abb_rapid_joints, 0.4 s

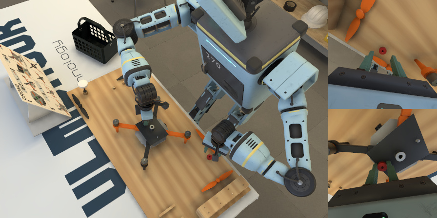R joints 95 26 -94 103 74 -83 -75, 436 -79 852, 0 0 -100, 44 90 0, 25. L joints 72 57 -87 139 -126 86 107, 273 213 817, -1 0 -100, 42 -91 0, 48. Torso joints 454. Base. Camera 815 453 1946, -37 -41 -83, -81 59 7
T_ROB_R: MoveAbsJ [95.1,26.1,-93.7,103.1,73.9,-82.9,-75.5], vmax, fine, tool0;
T_ROB_R: g_MoveTo 24.9;
T_ROB_L: MoveAbsJ [71.7,56.6,-86.9,138.5,-125.9,86.4,107.3], vmax, fine, tool0;
T_ROB_L: g_MoveTo 48.2;
Set_torso [454.3];
Set_base [0.0,0.0,0.0];

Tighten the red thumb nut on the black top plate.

T_ROB_R: MoveAbsJ [90.9,25.9,-88.9,102.8,71.3,-86.6,-25.1], vmax, fine, tool0;
T_ROB_R: g_MoveTo 15.6;
T_ROB_L: MoveAbsJ [71.7,56.7,-86.9,138.5,-125.9,86.4,107.2], vmax, fine, tool0;
Set_base [-0.2,0.1,0.0];
